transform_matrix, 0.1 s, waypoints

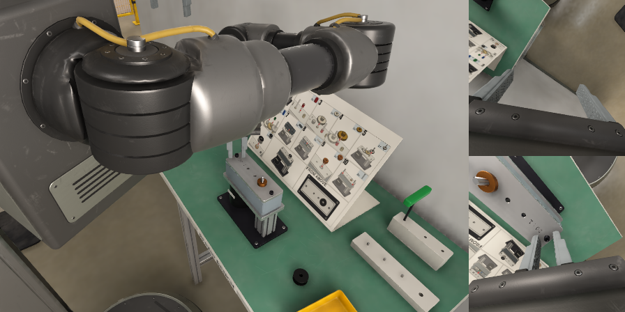R 422 -138 998, 0 0 -100, -59 81 -1, 23. L 582 188 1256, 0 0 -100, 0 100 0, 110. Base. Camera -92 -473 1554, 61 41 -68, 55 -83 0
right matrix: -0.810 -0.587 0.003 0.422 -0.587 0.810 -0.005 -0.138 0.000 -0.006 -1.000 0.998; gripper: 0.023
left matrix: -1.000 0.000 0.000 0.582 0.000 1.000 0.000 0.188 0.000 0.000 -1.000 1.256; gripper: 0.110
base: 0.000 0.000 0.000

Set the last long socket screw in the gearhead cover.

right matrix: -0.810 -0.587 0.003 0.422 -0.587 0.810 -0.004 -0.138 0.000 -0.005 -1.000 0.998; gripper: 0.020
left matrix: -1.000 0.000 0.000 0.582 0.000 1.000 0.000 0.189 0.000 0.000 -1.000 1.256
